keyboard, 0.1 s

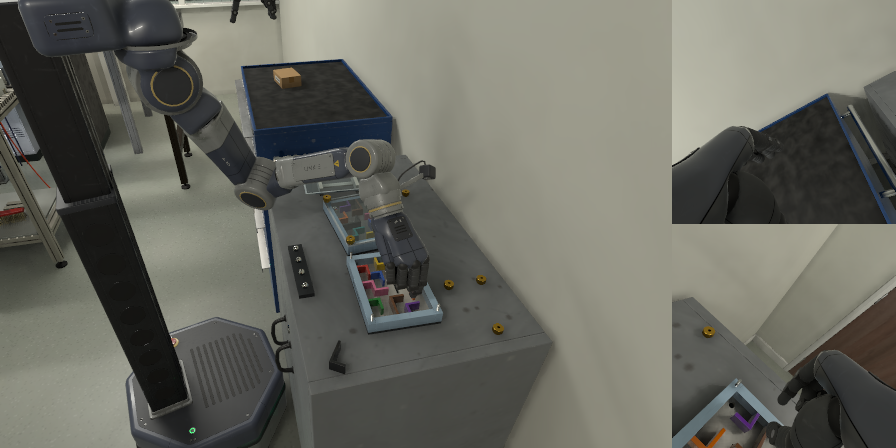R 130 554 555, 5 100 -6, 40 -7 -91, 10, tips 15 29 124, 15 64 125, 6 44 74, -10 40 66, -21 39 60. L -233 260 1325, 0 100 0, -90 0 -45, 96, tips 15 12 123, 21 -106 124, 4 -106 125, -13 -107 122, -28 -104 102. Base. Camera 643, 0 60 80, 100 0 0

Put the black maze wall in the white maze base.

R> a4 s4 q4
